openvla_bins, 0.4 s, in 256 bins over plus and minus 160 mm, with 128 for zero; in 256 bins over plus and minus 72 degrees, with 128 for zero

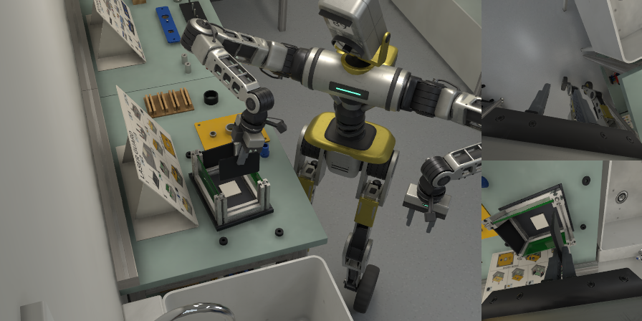R -1 -4 1728, -24 73 65, 31 69 -66, 4. L 483 173 1650, 0 70 72, -90 -31 30, 44. Base. Camera 1475, 0 -70 -72

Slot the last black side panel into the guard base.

134 151 138 128 123 122 1 128 128 128 128 128 128 101 128 128 128
